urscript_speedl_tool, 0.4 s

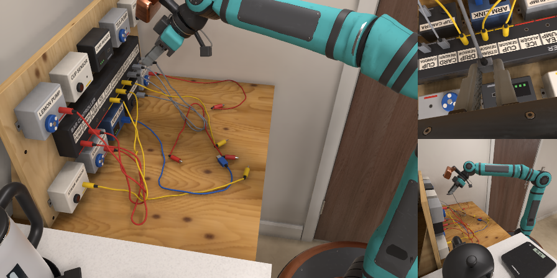R -155 483 888, -68 72 10, -15 -1 -99, 16. Camera 738, -1 65 76, 100 1 0

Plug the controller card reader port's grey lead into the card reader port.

speedl(in_tool([-0.091, -0.004, 0.032, 0.04, 0.00, 0.04]), a=5)
rq_move(255)
